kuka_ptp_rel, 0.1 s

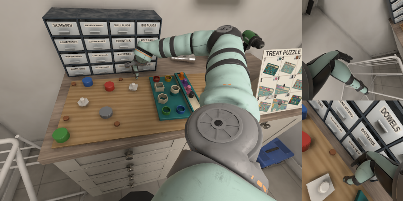R joints 75 93 -88 94 -130 53 -128, 520 -514 53, -1 0 -100, 86 -50 0, 22, tips 12 15 105, 13 64 105, 6 36 62. L joints 115 76 -69 105 125 -108 91, 481 202 369, 0 0 -100, -100 0 0, 81, tips 13 10 103, 18 -89 104, 3 -90 105. Torso joints 271. Base. Head -52 42. Camera 95 -66 490, 39 -58 -72, -78 -62 8

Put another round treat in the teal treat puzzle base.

R: PTP_REL {A1 0.31, A2 -2.55, A3 0.20, A4 -2.37, A5 1.64, A6 -1.41, A7 -3.72}
R: GRIP(22.4)
